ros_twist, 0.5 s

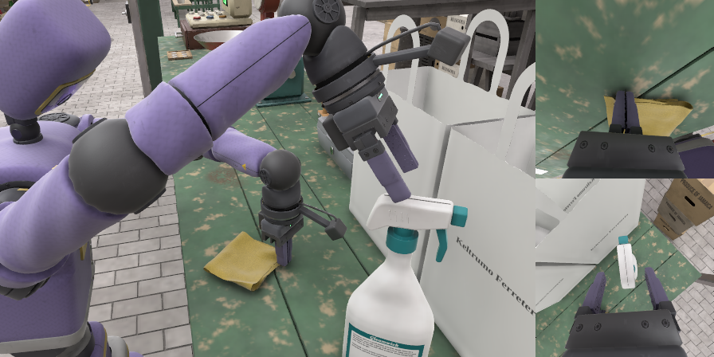R 489 -283 296, 46 -35 -82, -60 -80 0, 56. L 426 -56 18, 4 3 -100, -79 -61 -5, 1. Camera 266 -626 509, 20 85 -49, 97 -24 -2

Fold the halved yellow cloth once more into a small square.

right_twist: {linear: {x: 0.000, y: 0.000, z: 0.000}, angular: {x: 0.00, y: 0.00, z: 0.00}}
right_gripper: {position: 0.056}
left_twist: {linear: {x: -0.018, y: 0.018, z: 0.077}, angular: {x: 0.00, y: 0.00, z: 0.00}}
left_gripper: {position: 0.003}
